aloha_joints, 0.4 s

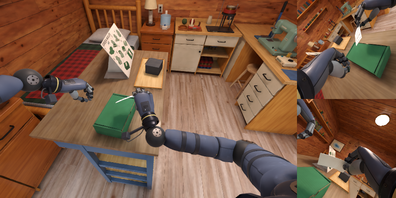R joints 32 31 -67 114 126 63 -92, 571 -54 194, 87 11 -49, 49 3 87, 0, tips 15 43 123, 20 53 125, 4 53 125, -12 50 122, -27 52 110. L joints 95 49 -107 91 113 -34 -32, 605 165 190, 12 -10 -99, -50 85 -15, 1, tips 16 -42 121, 21 -56 123, 4 -59 124, -12 -61 122, -27 -63 109. Torso joints 760. Base. Head -12 46. Camera 129 -17 632, 68 -15 -72, -22 -98 0
[1.662, 0.863, -1.862, 1.587, 1.977, -0.597, -0.560, 0.01, 0.016, -0.042, 0.121, 0.021, -0.056, 0.123, 0.004, -0.059, 0.124, -0.012, -0.061, 0.122, -0.027, -0.063, 0.109, 0.564, 0.541, -1.176, 1.989, 2.202, 1.103, -1.603, 0.00, 0.015, 0.043, 0.123, 0.020, 0.053, 0.125, 0.004, 0.053, 0.125, -0.012, 0.050, 0.122, -0.027, 0.052, 0.110, 0.760, 0.000, 0.000, 0.000, -0.218, 0.803]

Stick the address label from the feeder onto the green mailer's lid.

[1.523, 0.541, -1.708, 1.054, 2.189, -0.928, -1.086, 0.10, 0.015, -0.034, 0.124, 0.021, -0.060, 0.125, 0.004, -0.061, 0.125, -0.012, -0.061, 0.122, -0.027, -0.063, 0.109, 0.549, 0.206, -1.176, 1.669, 2.001, 1.349, -1.585, 0.00, 0.016, 0.053, 0.119, 0.020, 0.044, 0.121, 0.004, 0.048, 0.122, -0.012, 0.050, 0.122, -0.028, 0.052, 0.109, 0.759, 0.000, 0.000, 0.000, -0.219, 0.803]
